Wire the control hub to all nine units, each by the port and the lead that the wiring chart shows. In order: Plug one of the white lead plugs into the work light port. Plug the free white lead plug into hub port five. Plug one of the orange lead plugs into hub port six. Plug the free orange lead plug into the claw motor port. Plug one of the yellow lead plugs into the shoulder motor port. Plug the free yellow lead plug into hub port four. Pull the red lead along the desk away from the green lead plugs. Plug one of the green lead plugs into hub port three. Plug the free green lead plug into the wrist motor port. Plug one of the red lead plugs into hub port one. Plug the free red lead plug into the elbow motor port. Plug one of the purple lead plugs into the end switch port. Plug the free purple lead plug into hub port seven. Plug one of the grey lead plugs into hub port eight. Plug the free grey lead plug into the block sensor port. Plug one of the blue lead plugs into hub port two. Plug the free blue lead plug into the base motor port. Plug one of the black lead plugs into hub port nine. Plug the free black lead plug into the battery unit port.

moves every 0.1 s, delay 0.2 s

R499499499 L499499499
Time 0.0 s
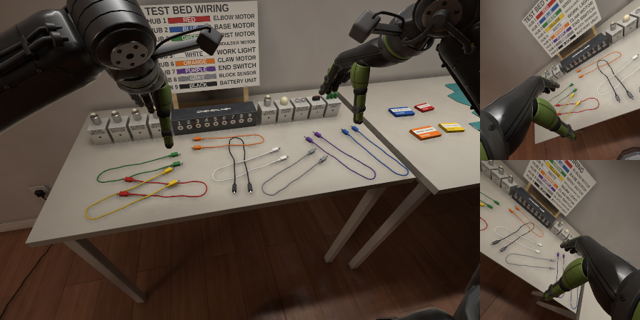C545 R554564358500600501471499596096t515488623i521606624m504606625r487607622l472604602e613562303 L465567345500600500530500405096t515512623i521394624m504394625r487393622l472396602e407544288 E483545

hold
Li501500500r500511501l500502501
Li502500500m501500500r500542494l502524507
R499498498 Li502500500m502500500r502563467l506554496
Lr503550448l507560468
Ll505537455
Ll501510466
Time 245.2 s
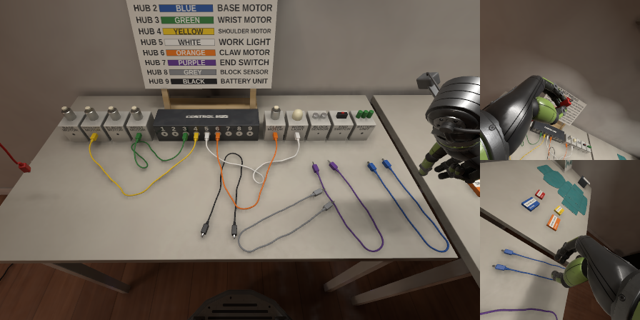C552 R608604324500600504600500500022t515528625i524566626m506565626r490541566l479539560e630540265 L393482322586526543545500411005t516461623i523439625m506442624r490457556l478458550e369540248 E500552

L453512496499497502500e500502497
L458519499498496504500
L469530502497494506500
L484539505496493507500
L499544507495492508500
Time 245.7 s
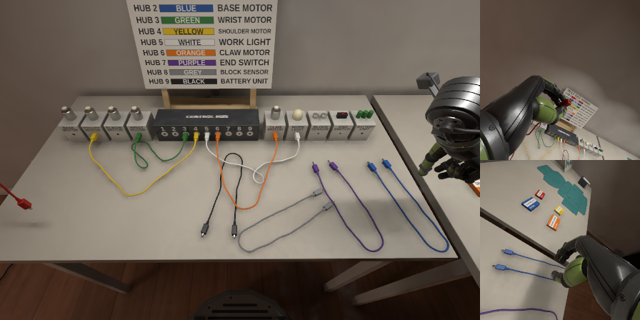C552 R608604324500600504600500500022t515528625i524566626m506565626r490541566l479539560e630540265 L371491321583530546548500413005t516461623i523439625m506442624r490457556l478458550e369542246 E500552

L509546508495492508500
L515545510494491509500
L518544510494491509500
L521543511493491509500
L522543512492490509500e502515491
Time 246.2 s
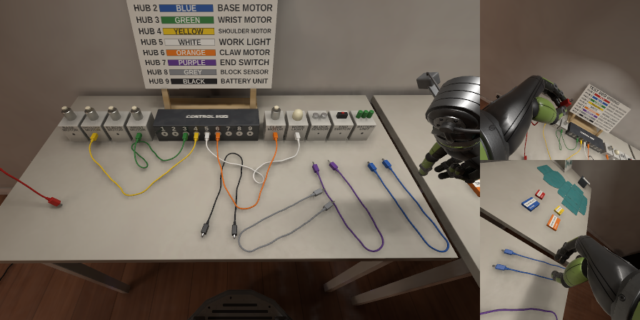C552 R608603324500600504600500500022t515528625i524566626m506565626r490541566l479539560e630540265 L373519327568549555563500422005t516461623i523439625m506442624r490457556l478458550e368556236 E500552

L523541513492490509500
L525540514491490508500
L526542515490489508500
L528539515490489508500
L529538516490489508500
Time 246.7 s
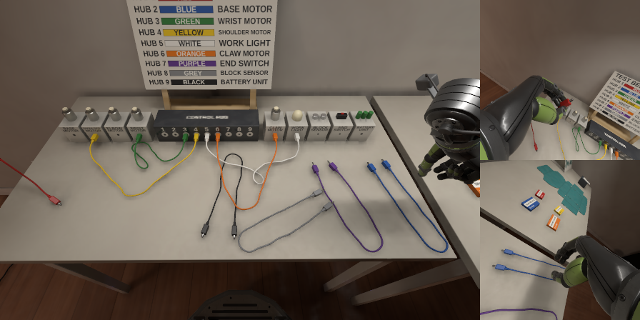C552 R608604324500600504600500500022t515528625i524566626m506565626r490541566l479539560e630540266 L385544335547568557577500436005t516461623i523439625m506442624r490457556l478458550e368560233 E500552

L529538516489490508500
L530538515489490507500
L530538515489489506500
L531537513489489506500
L533536511489489505500
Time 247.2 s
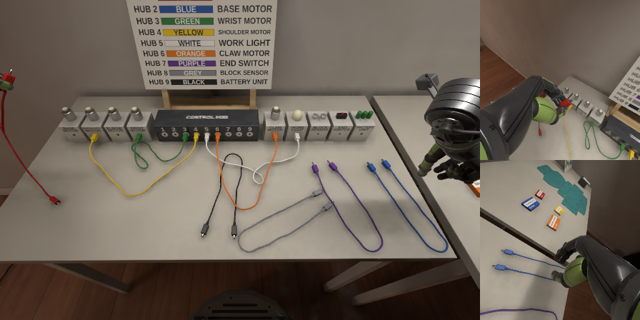C552 R608604324500600504600500500022t515528625i524566626m506565626r490541566l479539560e630540265 L398564342527582550587500452005t516461623i523439625m506442624r490457556l478458550e368549248 E500552

L535535509489490504500
L536535507489490504500e524481555
L538533504489490504500e529485555
L538531502489491503500e533490552
L536533500490492502500
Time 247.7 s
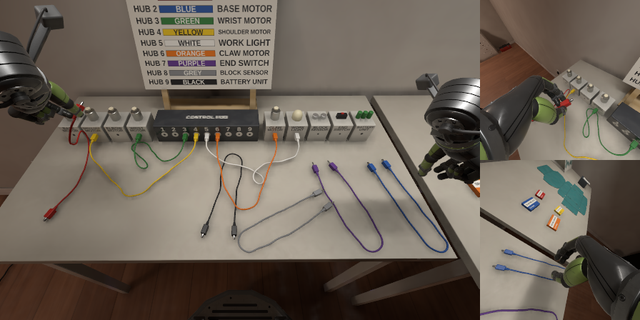C552 R608604324500600504600500500022t515528625i524566626m506565626r490541566l479539560e630540265 L417584347510593535595501470005t516461623i523439625m506442624r490457556l478458550e379538277 E500552

L533534500491492502500
L528533500492493501500
L522532501493494501500
L516531501495495501500
L512529501496497500500
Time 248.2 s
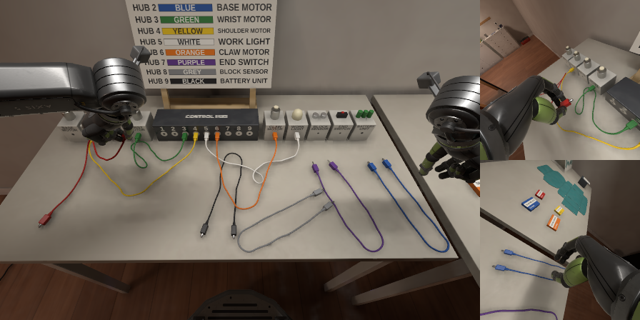C552 R608604324499600504600501500022t515528625i524566626m506565626r490541566l479539560e630540265 L435605348502598518599501486005t516461623i523439625m506442624r490457556l478458550e396540299 E500552

L509526501
L506522500499499500500
L504518500
L503515500
L502511500
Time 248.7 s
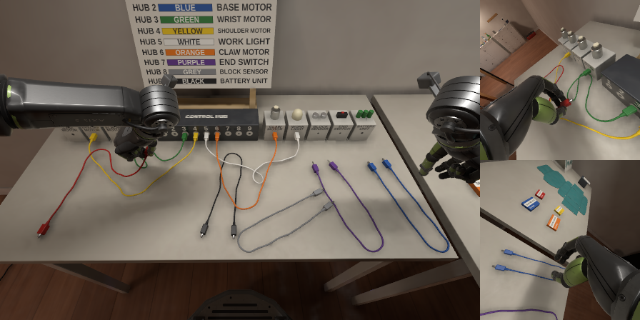C552 R608604324499600504600501500022t515528625i524566626m506565626r490541566l479539560e630540265 L440619349500599514599501489005t516461623i523439625m506442624r490457556l478458550e403547305 E500552

L500507500
L499503499
hold
hold
hold
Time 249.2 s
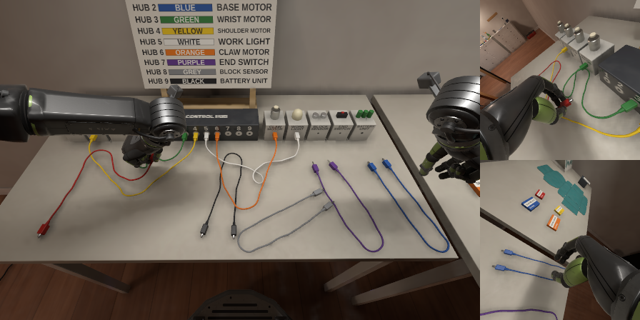C552 R608604324499600504600501500022t515528625i524566626m506565626r490541566l479539560e630540265 L441623349500599514599501489005t516461623i523439625m506442624r490457556l478458550e404549306 E500552

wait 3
L499502506499499499500
L499504513498497500500
L500506518496495500500
L500507522495493500500
L500507524494492500500
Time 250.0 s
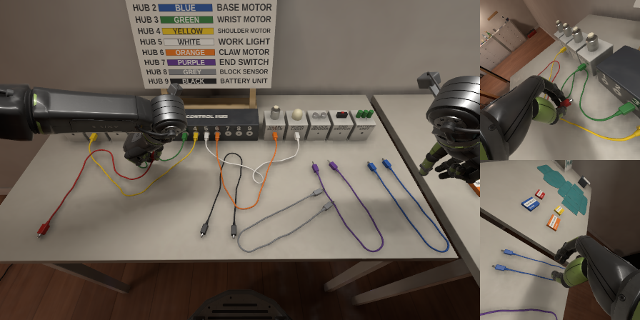C552 R608604324499600504600501500022t515528625i524566626m506565626r490541566l479539560e630540265 L441625354500599510600501493005t516461623i523439625m506442624r490457556l478458550e408551308 E500552

L500505523495493500500
L500504519496494500500
L499503515497496500500
L499502511
L499501507
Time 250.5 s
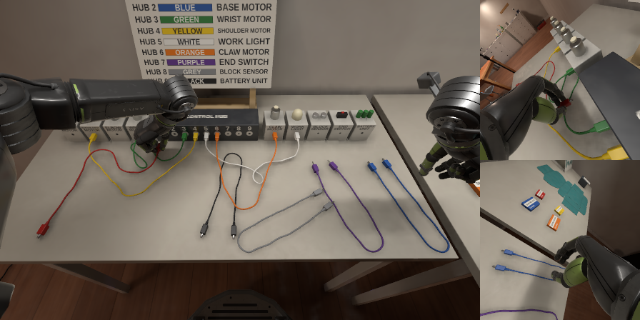C552 R608604324499600504600501500022t515528625i524566626m506565626r490541566l479539560e630540264 L441628364499600501600501505005t516461623i523439625m506442624r490457556l478458550e419555313 E500552

L499500503
hold
hold
L499498503
L499498506
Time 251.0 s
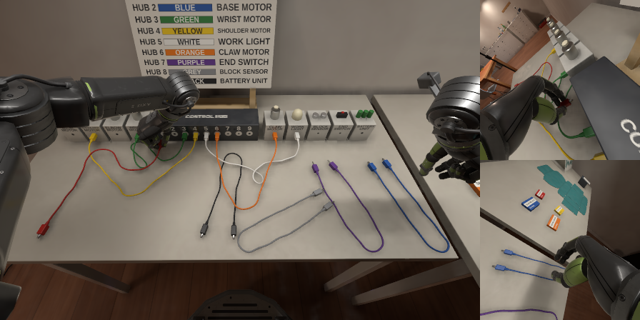C552 R608604324499600504600501500022t515528625i524566626m506565626r490541566l479539560e630540264 L441629367499600501600501506005t516461623i523439625m506442624r490457556l478458550e421556313 E500552

L500499507500499500500
L500499507
L499499505
L499499503
hold
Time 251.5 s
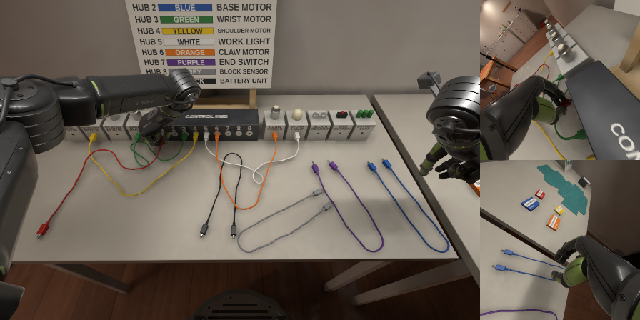C552 R608604324499600504600501500022t515528625i524566626m506565626r490541566l479539560e630540264 L441628371499600500600501507005t516461623i523439625m506442624r490457556l478458550e424556314 E500552

L499499501
L499499502
hold
L499499501
L499499502
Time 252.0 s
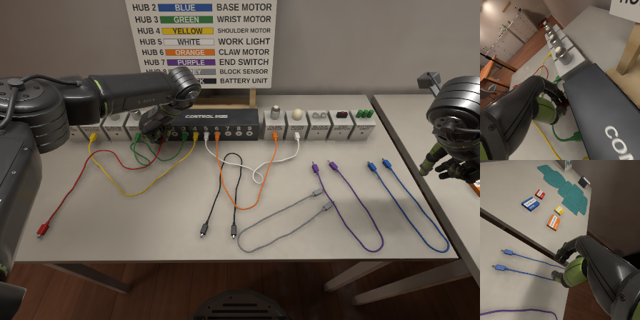C552 R608604324499600504600501500022t515528625i524566626m506565626r490541566l479539560e630540264 L441628372499600500600501507005t516461623i523439625m506442624r490457556l478458550e425557315 E500552

hold
hold
L500499502500499500500
L500499503
L501499504500499500500
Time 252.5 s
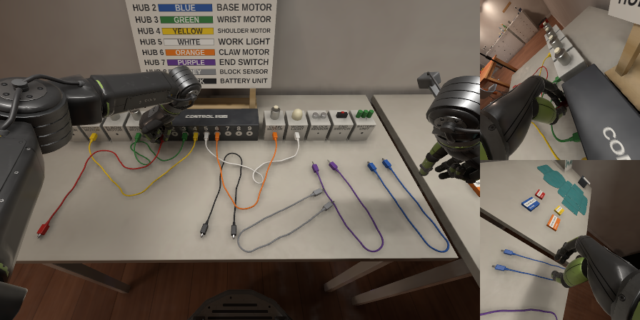C552 R608604324499600504600501500022t515528625i524566626m506565626r490541566l479539560e630540265 L441628373499600500600501507005t515461623i523439625m506442624r490457556l478458550e426557315 E500552

L501499505500499500500
L500499505
L500498506
L500498507
L501499507
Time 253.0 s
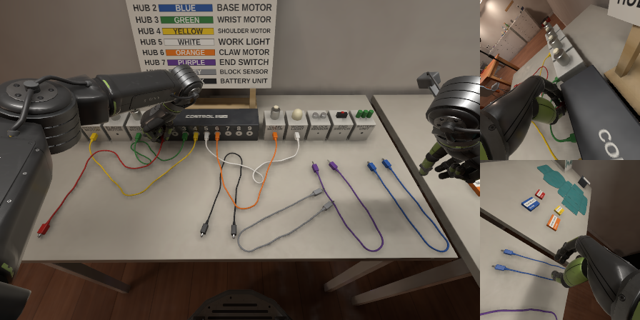C552 R608604324499600504600501500022t515528625i524566626m506565626r490541566l479539560e630540265 L441629375499600499600501509005t514461623i523439625m506442624r490457556l478458550e429558316 E500552

L501499508
L500499506
hold
L500499506
hold
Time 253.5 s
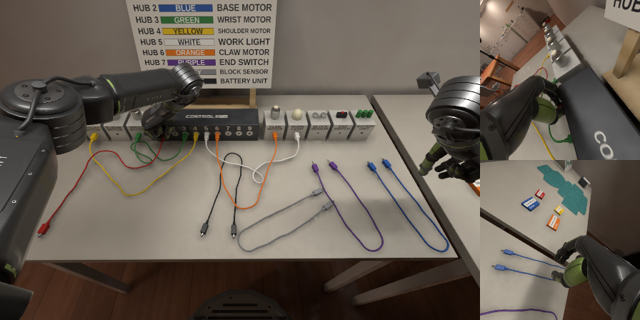C552 R608604325499600504600501500022t515528625i524566626m506565626r490541566l479539560e630540266 L441629376499600499600501509005t514461623i523439625m506442624r490457556l478458550e430558317 E500552

hold
L500499502
L499499498502502499500
L499499496502503499500
L499499495
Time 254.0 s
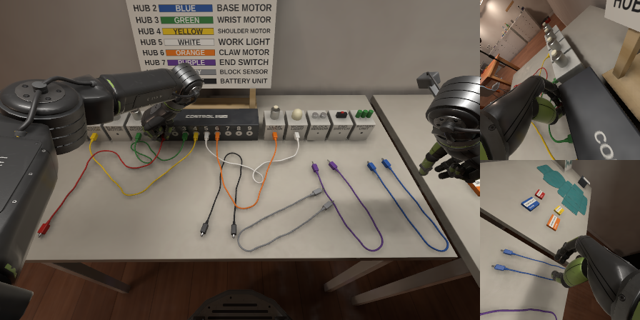C552 R608604325499600504600501500022t515528625i524566626m506565626r490541566l479539560e630540265 L441629376499600499600501509005t515461623i523439625m506442624r490457556l478458550e429558316 E500552

hold
hold
L500499498i498515495m499512495
L500499499t501485494i499511497m499507497r500501502l500501501
Lt500499499i500502499m500499500r500501503l501501503
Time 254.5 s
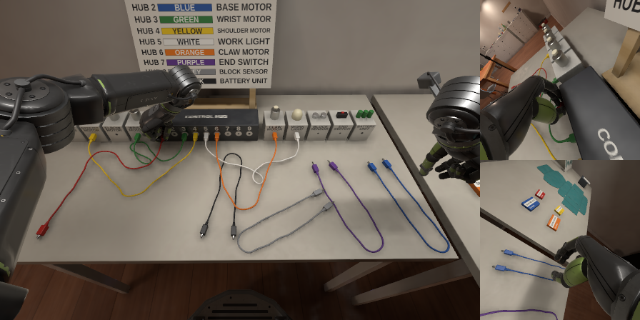C552 R608604324499600504600501500022t515528625i524566626m506565626r490541566l479539560e630540264 L441628374499600501600501507005t516461623i523439625m506442624r490457556l478458550e426557315 E500552

Lt499509502i500496500m500493501r500502508l501502507
L499499499t499511502i500496500m500492501r500501505l500502505
L499497499t499511502i500496500m500493501
L499491499t500504500i500498500m500498500r500500502l500500502
L499485499
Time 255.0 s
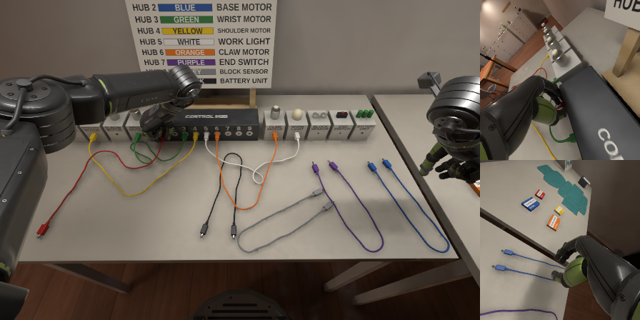C552 R608604324499600504600501500022t515528625i524566626m506565626r490541566l479539560e630540264 L441628374499600500600501507022t515471625i524435626m506434626r490459563l478461557e427557315 E500552

L497479498i500501500r500500502l501500502
L495473495500501500500r500500502
L487470486
L478471477r500501501l500500501
L469476468501501500500
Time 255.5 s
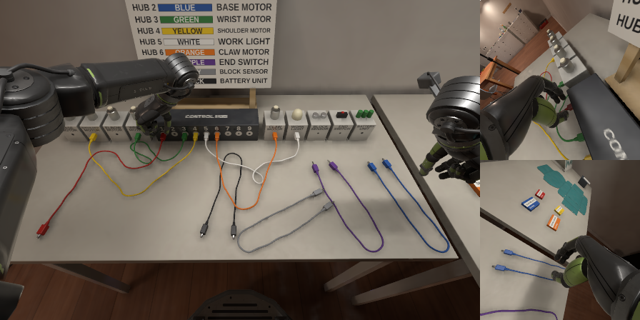C552 R608604324499600504600501500022t515528625i524566626m506565626r490541566l479539560e630540264 L440618373499600501600501506022t515472624i524435626m506434625r490459565l479461559e420549313 E500552

L462482461501502500500e452482473
L459488457
L459492456500501500500
L459493456500502500500
L460493457
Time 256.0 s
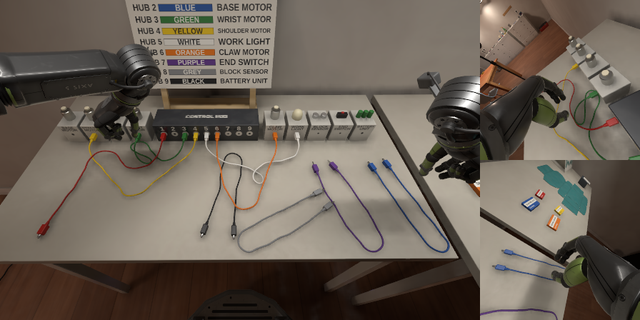C552 R608604324499600504600501500022t515528625i524566626m506565626r490541566l479539560e630540265 L419608351499600503600501503022t515472624i524435626m506434625r490460566l479461560e395542297 E500552

L463494461500501500500
L467494465501501500500
L472495470
L477496474
L482496480
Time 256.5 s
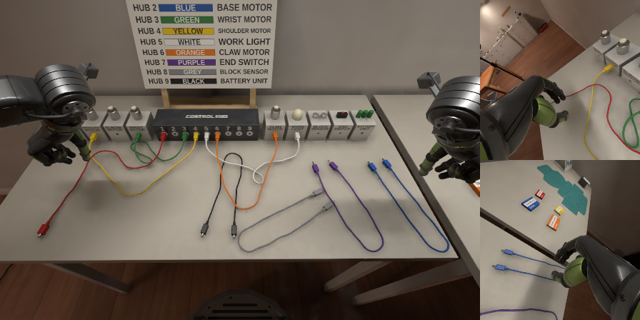C552 R608603324500600504600501500022t515528625i524566626m506565626r490541566l479539560e630540265 L400605331500600504600500501022t515472624i524435626m506434625r490460566l479461560e376543274 E500552

L486497485
L493498491
hold
L500499499
hold
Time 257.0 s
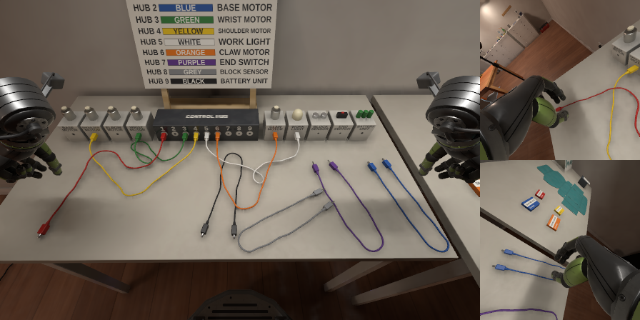C552 R608603324500600504600500500022t515528625i524566626m506565626r490541566l479539560e630540265 L394604325500600504600500501022t515472624i524435626m506434625r490460566l479461560e372546265 E500552

B500501500
L500499499500501500500 B502508500
B507521500
B512534500
B515545500
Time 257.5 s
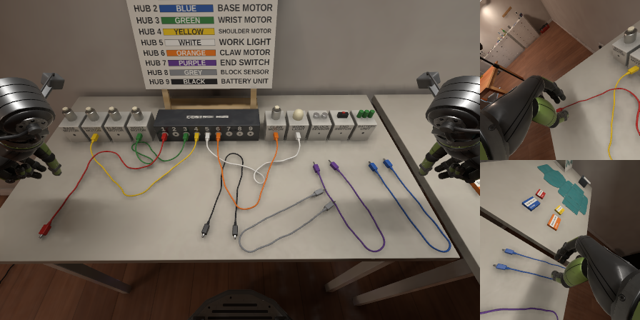C551 R608604325499600504600501500022t515528625i524566626m506565626r490541566l479539560e628540266 L393603325499600504600501500022t515472624i524435626m506434625r490460566l479461560e370546266 E500552

B516551500
B517552500
B516548500
B513539500
B508526500
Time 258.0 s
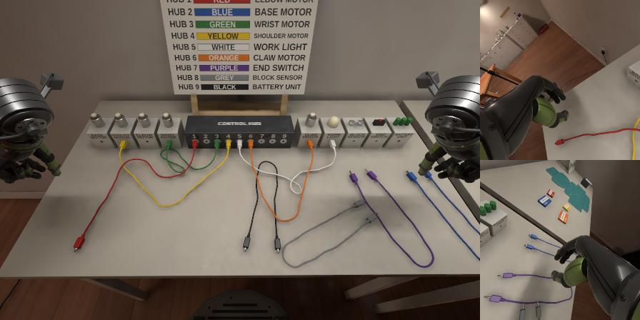C552 R609603324500600503600500500022t515528625i524566626m506565626r490541566l479539560e631540265 L395604325500600504600500500022t515472624i524435626m506434625r490460566l479461560e374546265 E500552

B504512500
hold
hold
hold
hold
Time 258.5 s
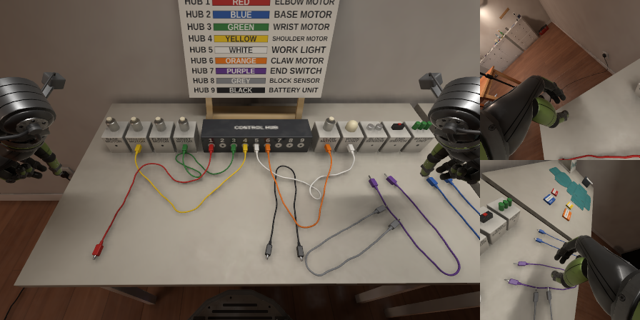C552 R609604324499600504600501499022t515528625i524566626m506565626r490541566l479539560e630541264 L395603325500600504600500500022t515472624i524435626m506434625r490460566l479461560e372546265 E500552

hold
hold
hold
hold
L505501493500499500500
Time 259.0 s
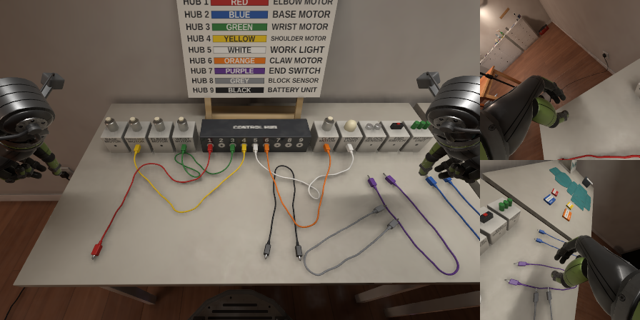C552 R608603324500600504600500500022t515528625i524566626m506565626r490541566l479539560e630540265 L394604325500600504600500500022t515472624i524435626m506434625r490460566l479461560e372546265 E500552

L509503488500496500500
L510504486500488500500
L511504487500479500500
L511504487500471500500
L511504487500467500500e509493519
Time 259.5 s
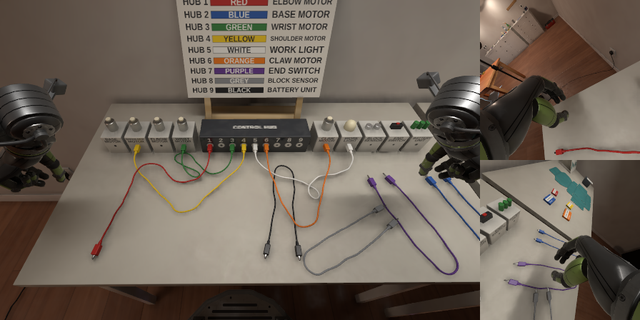C552 R608603324500600504600500500022t515528625i524566626m506565626r490541566l479539560e630540265 L399606319499600504597500523022t515472624i524435626m506434625r490460566l479461560e374546268 E500552

L511504486500464500500e509492517
L510504487500462500500
L509504487500462499500
L509504488500462499500
L509504488500462500500
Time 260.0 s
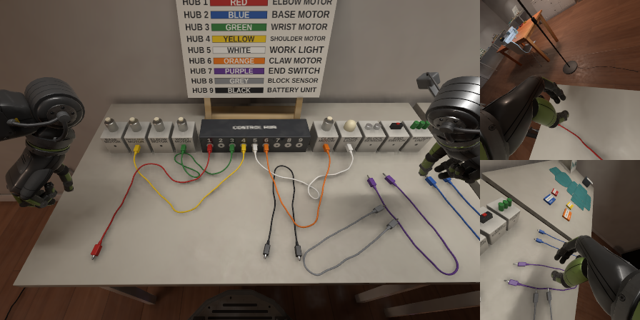C552 R608604324500600504600500500022t515528625i524566626m506565626r490541566l479539560e630540265 L405609312497600503559500580022t515472624i524435626m506434625r490460566l479461560e377545276 E500552

L509504489500462500500
L509505488500462499500
L508505489500462499500
L508505489500462500500e493502485
L508506489500463500500
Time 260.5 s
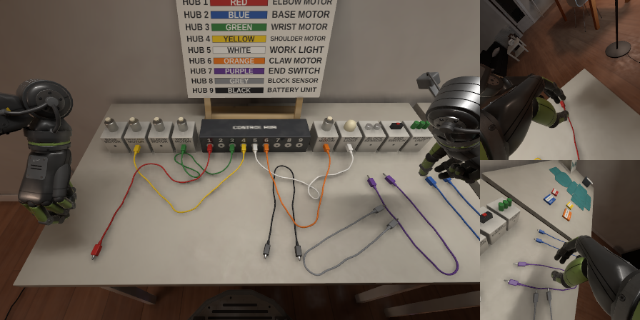C552 R608604324500600504600500500022t515528625i524566626m506565626r490541566l479539560e630540265 L410612306496600499491500600022t515472624i524435626m506434625r490460566l479461560e375548273 E500552

L508506489501463500500
L508507489501462500500
L508509489500462500500
L507510490500463499500
L507510490501465499500
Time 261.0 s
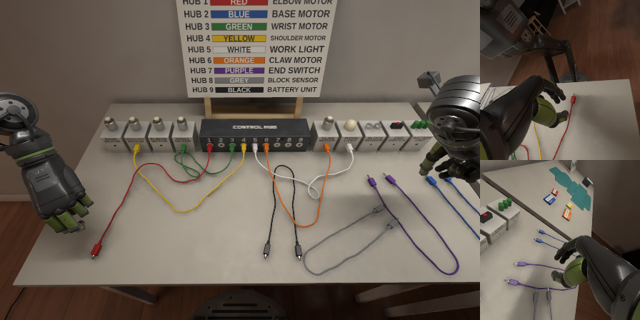C552 R608603324500600504600501500022t515528625i524566626m506565626r490541566l479539560e630540265 L414616301496600497432499573022t515472624i524435626m506434625r490460566l479461560e370551260 E500552

L506511491500467500500
L505512493500470500500
L504512494501474500500
L503512495501480500500
L502512497500486499500
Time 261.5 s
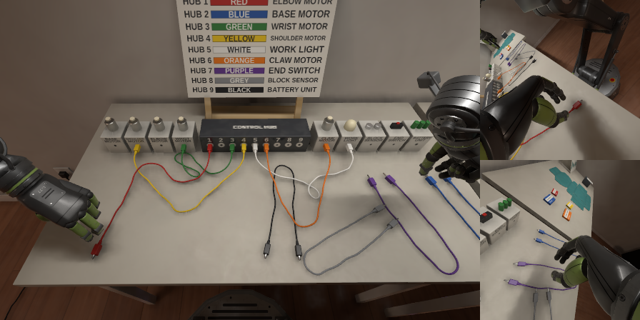C552 R608603324500600504600500500022t515528625i524566626m506565626r490541566l479539560e630540265 L417623297498600496402499518022t515472624i524435626m506434625r490460566l479461560e368555243 E500552

L501512499500493499500
L501510499
L500506499
hold
hold
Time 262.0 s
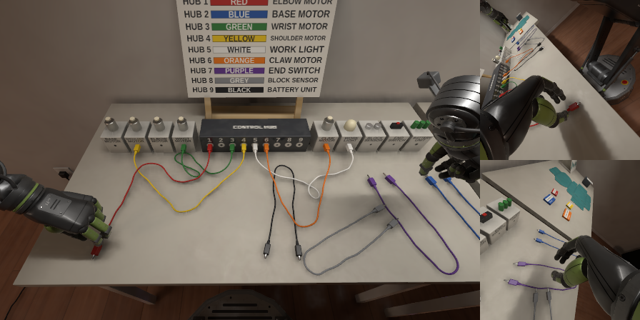C552 R608603324500600504600500500022t515528625i524566626m506565626r490541566l479539560e630540265 L418628296500600496400500509022t515472624i524435626m506434625r490460566l479461560e367555240 E500552

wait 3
L501499500
L502499500
hold
hold
L500500500
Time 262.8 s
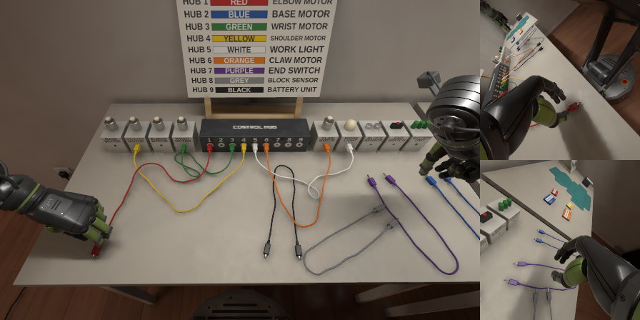C552 R608603324500600504600500500022t515528625i524566626m506565626r490541566l479539560e630540265 L418628297500600496400500509022t515472624i524435626m506434625r490460566l479461560e367555240 E500552

hold
L499504497
L499509494
L499513494
L499514496
L499511497
L500508499
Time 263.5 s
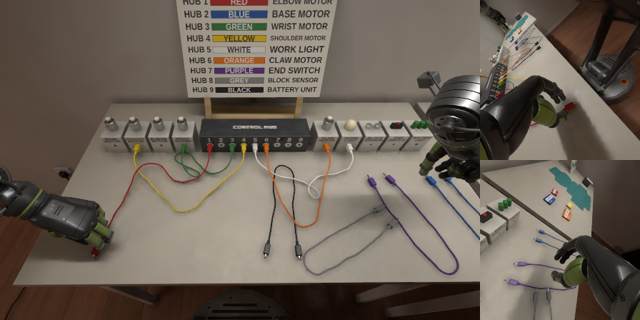C552 R608603324500600504600500500022t515528625i524566626m506565626r490541566l479539560e630540265 L418633295500600496400500509022t515472624i524435626m506434625r490460566l479461560e367556241 E500552

hold
hold
L500500499
hold
hold
Lm501500500
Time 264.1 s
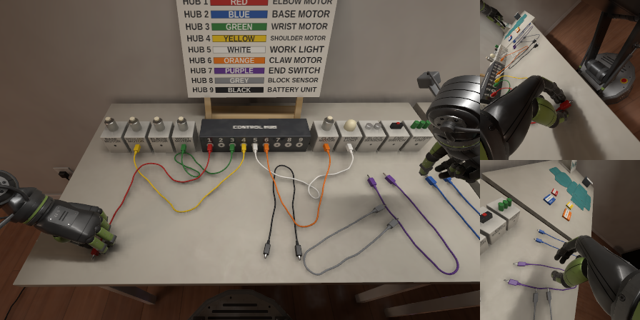C552 R608603324500600504600500500022t515528625i524566626m506565626r490541566l479539560e630540265 L418636295500600496400500509022t515472624i524435626m506435625r490460566l479461560e367556241 E500552

Lt500495500i500505500m500504500
L499500499
L498500499t500495500i500506500m500505500
Lt500495500i500506500m500505500
Lt500495500i500506500m500505500
Lt500494500i500506500m500505500
Lt501497499i499503499m500501500
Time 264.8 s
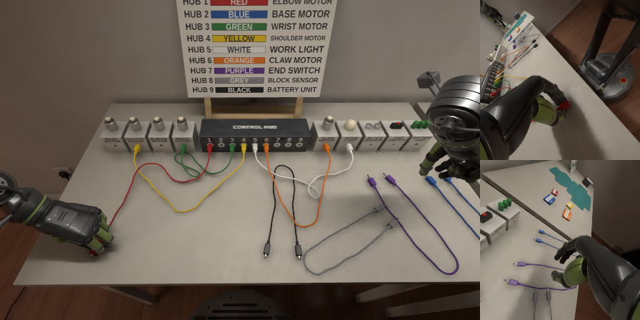C552 R608603324500600504600500500022t515528625i524566626m506565626r490541566l479539560e630540265 L417636294499600496400500509010t514467625i524443626m506442625r490460566l479461560e367556241 E500552

Lt502487495i498507497m500504497r500500499l500500499
Lt503476491i497511495m499509495r500500497l501500497
Lt504470487i497514494m499512494
Li497515494m499512494r500500497l501499497
Lr500500497l501500497
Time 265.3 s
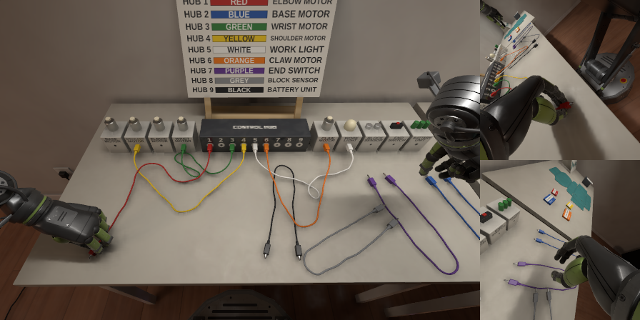C552 R608603324500600504600500500022t515528625i524566626m506565626r490541566l479539560e630540265 L417636294499600496400500509006t514465624i524444626m506443625r490460564l479461558e367556241 E500552

L500496499r500500497l500500498
L500489499t504472488m500513494r500500497l500500498
L501483501500503501500
L501480501500508501500r500499497l500499498
L502478503500515500500t504474489i496514494m498512494l500499498
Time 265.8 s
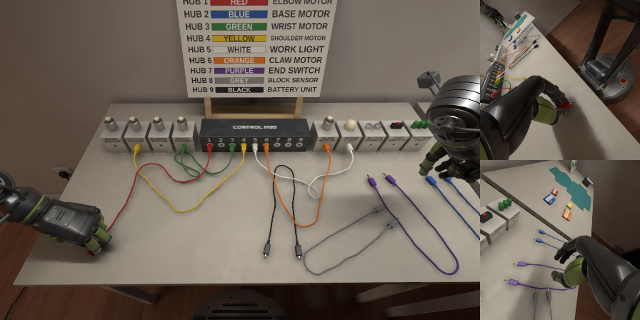C552 R608603324500600504600500500022t515528625i524566626m506565626r490541566l479539560e630540265 L417632294499600496401499511005t514464624i525444626m507443625r490460560l479460554e368556240 E500552

L503479504499522500500t503479493i496512496m498510496l500499498
L504481507499526500500t504476491i496513495m498511495r499499499
Re500501500 L505482509499528500500t504474489i496515494m499513494l500499499e505491536
L506484510499528501500t505470487i496517493m499514493r500499499
L507486511499529501500r500499499
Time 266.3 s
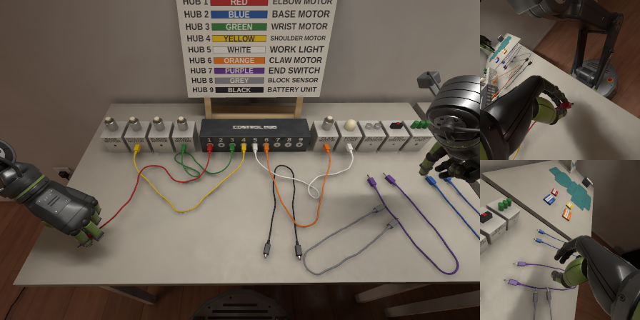C552 R608603324500600504600500500022t515528625i524566626m506565626r490541566l479539560e630540265 L419622297498600496411500545006t514464624i525444626m506443625r490459557l478459552e369553252 E500552

L508489510499529501500i494515493r500498499
L508491511499529501500
L507493512499529501500
L508494512500528501500e517491534
L508495512500528501500e519491533
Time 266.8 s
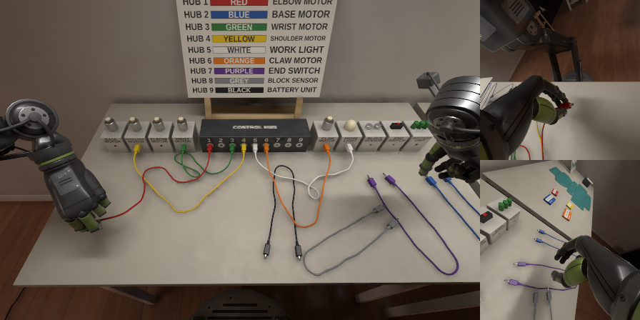C552 R608604324500600504600500500022t515528625i524566626m506565626r490541566l479539560e630541265 L423616304494600497453500588005t513464624i525445626m507443625r490457556l478458551e375549273 E500552

L507496512500529501500e520493531
L507497512500529501500
L508498512500529501500
L508499511500529501500
L507499511500528501500
